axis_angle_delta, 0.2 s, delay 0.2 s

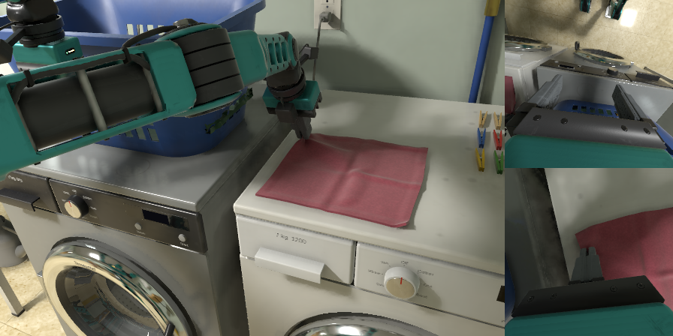R 702 -337 893, 43 -7 -90, -4 -100 5, 3. L 409 -33 1025, 0 0 -100, 0 100 0, 94. Camera -37 -595 1296, 75 39 -53, 42 -91 -8

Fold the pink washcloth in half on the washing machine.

right position: -0.1 -3.5 4.0; rotation: -0.48 -0.87 -0.01 3.9; gripper: 0.3
left position: 0.0 0.0 0.0
